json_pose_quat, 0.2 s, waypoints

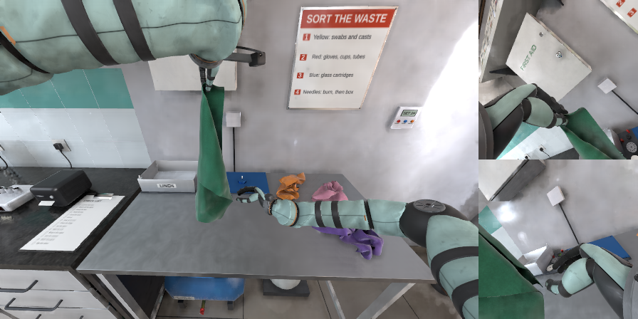R 575 14 168, 9 96 -27, 100 -9 0, 22, tips 13 24 103, 18 57 105, 4 60 105. L 540 90 563, 53 19 -83, -78 -28 -56, 0, tips 12 -32 106, 18 -42 106, 4 -43 106. Base. Head 2 27. Camera 110 2 598, 87 2 -50, 3 -100 0
{"right": {"position": [0.575, 0.014, 0.168], "rotation": [0.406, -0.590, -0.537, -0.445], "gripper": 0.022, "thumb": [0.013, 0.024, 0.103], "index": [0.018, 0.057, 0.105], "middle": [0.004, 0.060, 0.105]}, "left": {"position": [0.540, 0.090, 0.563], "rotation": [0.241, -0.782, 0.549, -0.170], "gripper": 0.000, "thumb": [0.012, -0.032, 0.106], "index": [0.018, -0.042, 0.106], "middle": [0.004, -0.043, 0.106]}, "base": [0.000, 0.000, 0.000], "head": [0.026, 0.473]}

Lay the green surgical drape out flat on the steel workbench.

{"right": {"position": [0.578, 0.039, 0.162], "rotation": [0.407, -0.590, -0.534, -0.448], "gripper": 0.027, "thumb": [0.012, 0.019, 0.104], "index": [0.018, 0.059, 0.105], "middle": [0.004, 0.059, 0.105]}, "left": {"thumb": [0.017, -0.066, 0.088], "index": [0.015, -0.020, 0.094], "middle": [0.004, -0.032, 0.100]}}
